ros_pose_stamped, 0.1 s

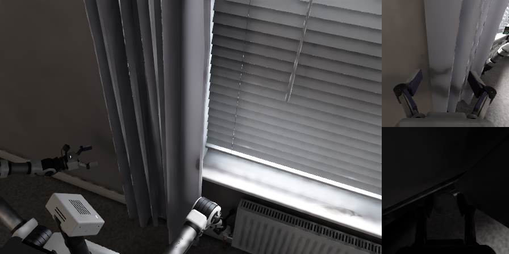R 664 -385 207, 41 -17 -89, -39 -92 0, 53. L 536 274 669, 74 -67 -7, -67 -74 -2, 96. Camera -379 -598 2021, 66 27 -70, 38 -92 1
right_pose: {position: {x: 0.6637, y: -0.3849, z: 0.2067}, orientation: {x: 0.954, y: -0.194, z: 0.225, w: 0.045}}
right_gripper: {position: 0.0525}
left_pose: {position: {x: 0.5359, y: 0.2737, z: 0.6686}, orientation: {x: 0.680, y: -0.271, z: 0.639, w: 0.238}}
left_gripper: {position: 0.0960}

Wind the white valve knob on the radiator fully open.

right_pose: {position: {x: 0.6644, y: -0.3850, z: 0.2070}, orientation: {x: 0.943, y: -0.240, z: 0.226, w: 0.053}}
left_pose: {position: {x: 0.5359, y: 0.2739, z: 0.6683}, orientation: {x: 0.679, y: -0.271, z: 0.639, w: 0.237}}
